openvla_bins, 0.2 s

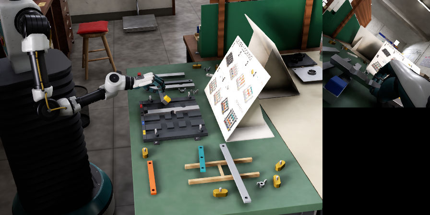R -6 -83 1774, 69 55 47, 70 -68 -24, 10, tips 16 33 124, 20 58 126, 5 58 125, -12 58 122, -27 54 109. Base. Camera 877, -5 -86 -51

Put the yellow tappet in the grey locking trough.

127 129 130 129 129 122 0 128 128 128 128 128 128 128 128 128 128 128 128 128 128 128 128 128 128
